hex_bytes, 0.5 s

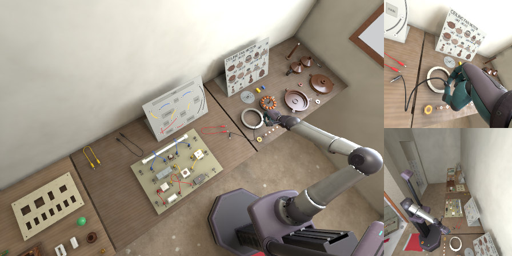R 554 1114 550, -7 100 -1, -15 0 99, 1, tips 17 35 106, 19 56 108, 6 44 65, -10 42 58, -21 41 52. Base. Camera 1323, 8 91 40, 100 -9 0

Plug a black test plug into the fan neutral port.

C3760196F80FA4E7FAFFF800800800800800800800800800800800800800800800800800800
